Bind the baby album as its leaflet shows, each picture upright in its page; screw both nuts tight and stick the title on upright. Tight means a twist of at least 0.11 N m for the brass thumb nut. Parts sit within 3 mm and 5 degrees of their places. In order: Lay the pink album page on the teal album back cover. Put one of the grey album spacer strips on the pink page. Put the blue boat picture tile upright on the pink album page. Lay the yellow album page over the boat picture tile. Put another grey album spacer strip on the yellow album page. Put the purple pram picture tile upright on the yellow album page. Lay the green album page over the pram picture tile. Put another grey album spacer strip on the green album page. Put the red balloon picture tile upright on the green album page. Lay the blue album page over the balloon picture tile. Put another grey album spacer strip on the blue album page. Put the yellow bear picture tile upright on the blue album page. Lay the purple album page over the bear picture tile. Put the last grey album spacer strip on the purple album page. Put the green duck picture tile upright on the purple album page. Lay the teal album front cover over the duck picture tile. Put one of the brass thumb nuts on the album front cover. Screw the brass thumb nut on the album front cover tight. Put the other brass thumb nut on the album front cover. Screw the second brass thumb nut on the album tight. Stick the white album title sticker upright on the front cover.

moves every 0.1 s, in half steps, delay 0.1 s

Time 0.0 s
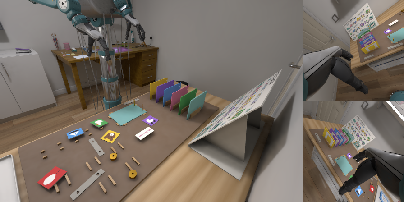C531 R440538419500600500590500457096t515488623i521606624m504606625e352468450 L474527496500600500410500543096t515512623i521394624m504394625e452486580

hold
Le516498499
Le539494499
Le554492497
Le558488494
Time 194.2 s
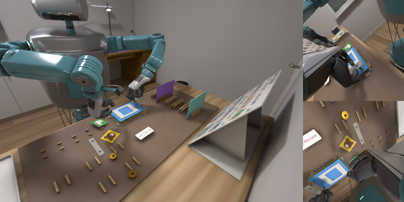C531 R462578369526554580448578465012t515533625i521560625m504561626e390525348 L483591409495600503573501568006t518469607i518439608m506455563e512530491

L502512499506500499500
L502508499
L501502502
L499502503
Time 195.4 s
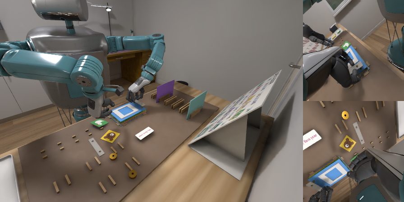C531 R462578369526554580448578465012t515533625i521560625m504561626e390525348 L483593409496600507573498568007t517469607i518439608m506454562e511530489

hold
hold
hold
L500496500503496505500
L500492500505492508500e499492498
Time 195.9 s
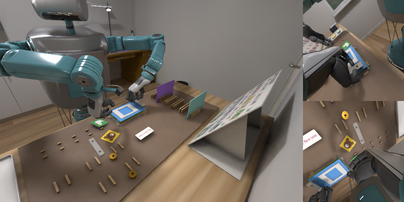C531 R462578369526554580448578465012t515533625i521560625m504561626e390525348 L483593409496600507573498568007t517469607i518439608m506454562e511530489

L500492500507492507500
L500494500506494506500
L498498501
L499502503
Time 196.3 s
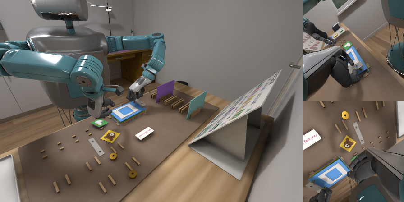C531 R462578369526554580448578465012t515533625i521560625m504561626e390525348 L483592409490599511569499572007t517469607i518439608m506454562e511529488

L498502501
L499502498
L501502497
L502502496
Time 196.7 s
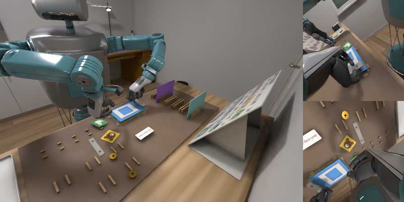C531 R462578369526554580448578465012t515533625i521560625m504561626e390525348 L483592409490599511569499572007t517469607i518439608m506454562e511529488

L502502499
L503502501
L502502503
L499502503
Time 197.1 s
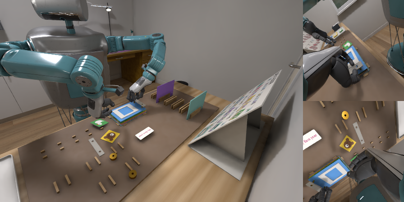C531 R462578369526554580448578465012t515533625i521560625m504561626e390525348 L483593409490599511569499572007t517469607i518439608m506454562e511530488

hold
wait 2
L499500498
hold
hold
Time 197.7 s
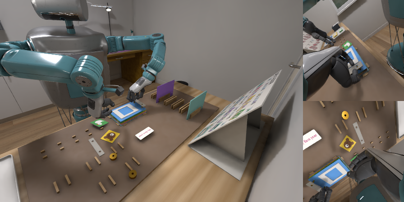C531 R462578369526554580448578465012t515533625i521560625m504561626e390525348 L483593409490599511569499572007t517469607i518439608m506454562e511530488

hold
L500510500499498498500
L500520500497498495500
L498522501495500496500
L500520500495500496500
